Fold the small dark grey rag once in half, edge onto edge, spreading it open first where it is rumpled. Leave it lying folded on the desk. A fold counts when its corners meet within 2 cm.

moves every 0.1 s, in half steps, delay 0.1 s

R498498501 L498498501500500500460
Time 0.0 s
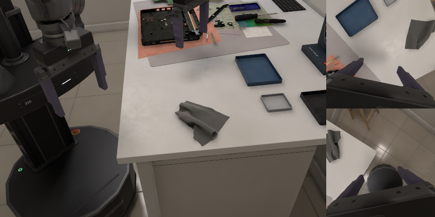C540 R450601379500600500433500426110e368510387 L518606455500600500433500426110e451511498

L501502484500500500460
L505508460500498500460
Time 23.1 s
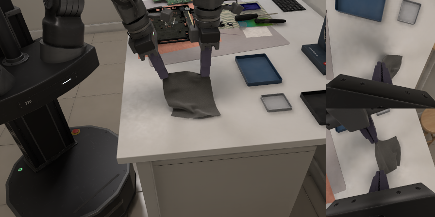C540 R495617425529595508504508400002e400524396 L525619425496600499505499400002e464522474

R475440517509498500500 L476438519
R477440516508498503500 L476438519504498503500
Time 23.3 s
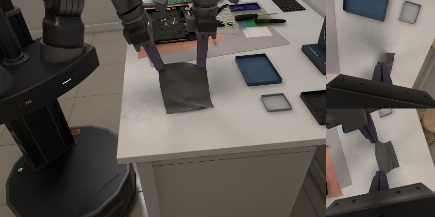C540 R493610427529595512506511401002e396522395 L522612428495600499505499400002e462519477

R477442516508498503500 L476440519504498504500
R479452512507498501500 L480450514
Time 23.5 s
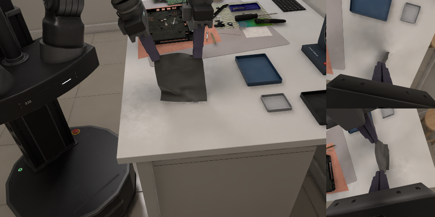C540 R490604429528595515506514401002e393520394 L520605430494600500506501400002e459517479

R485466510506498499500 L483462511502498504500
R491482504 L489480505
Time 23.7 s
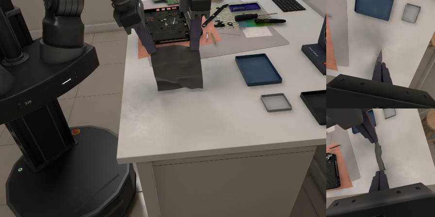C540 R488599430528594517507516402002e390518394 L518600431493600501506501400002e458515481

hold
hold
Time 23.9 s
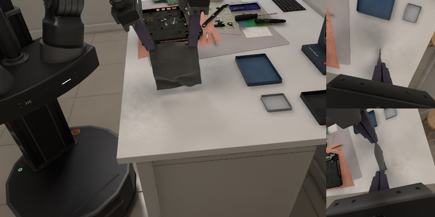C540 R488598430528594518507517402002e389517393 L517599432492600501507502400002e457515482

hold
hold
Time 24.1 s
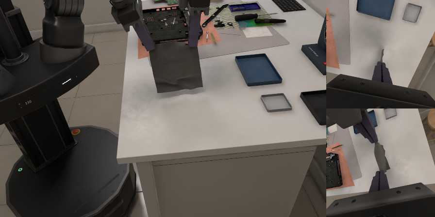C540 R488598430528594518507517402002e389517393 L517599431491600501507502400002e457515482

hold
hold
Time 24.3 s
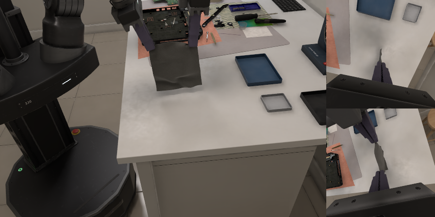C540 R488598430528594518507517402002e389517393 L517599432492600501507502400002e457515482

hold
hold
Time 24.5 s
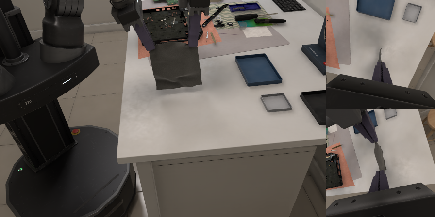C540 R488598430528594518507517402002e389517393 L517599432492600501507502400002e457515482

hold
hold
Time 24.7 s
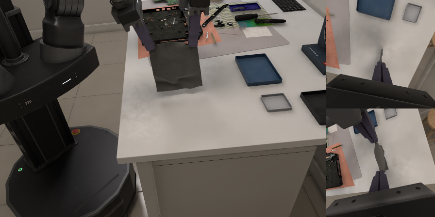C540 R488598430528594518507517402002e389517393 L517599432492600501507502400002e457515482

hold
hold
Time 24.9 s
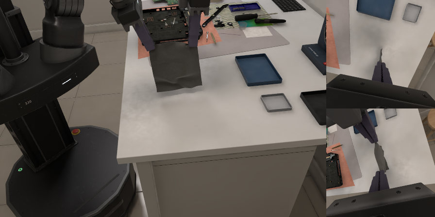C540 R488598430528594518507517402002e389517393 L517599432492600501507502400002e457515482

hold
hold
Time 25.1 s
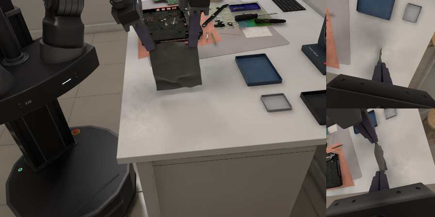C540 R488598430528594518507517402002e389517393 L517599432492600501507502400002e457515482

hold
hold
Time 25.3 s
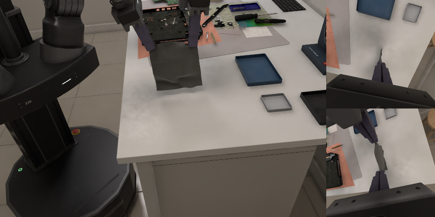C540 R488598430528594518507517402002e389517393 L517599432492600501507502400002e457515482

hold
hold
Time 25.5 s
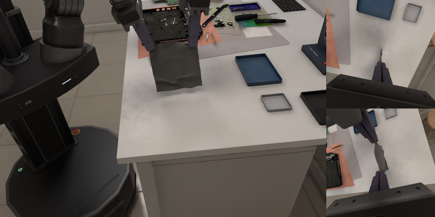C540 R488598430528594518507517402002e389517393 L517599432492600501507502400002e457515482

hold
R497498486493500499500 L497496486495500498500
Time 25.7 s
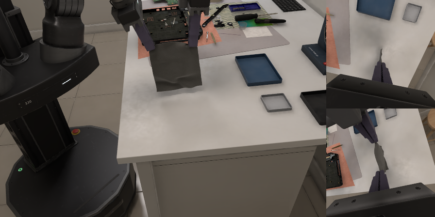C540 R488598430528594518507517402002e389517393 L517599432492600501507502400002e457515482

R497498468484500499500 L499496467488500499500
R498498452475500499500 L499496449484500499500
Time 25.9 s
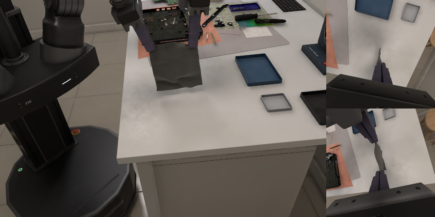C540 R488598428528595515507513401002e389517393 L517599429492600499507499400002e457515482

R500498437470500497500 L499498436479500497500
R499496431465500497500 L499498431474500497500
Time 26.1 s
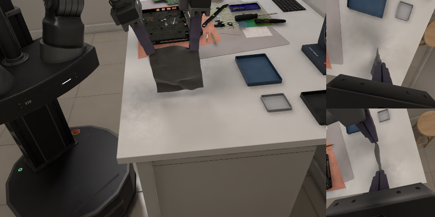C540 R488598422529596505507503400002e389516395 L517599423492599492507493401002e458515481

R499498431463500498500 L499498431475500499500
R499504440466500499500 L499506445479500497500
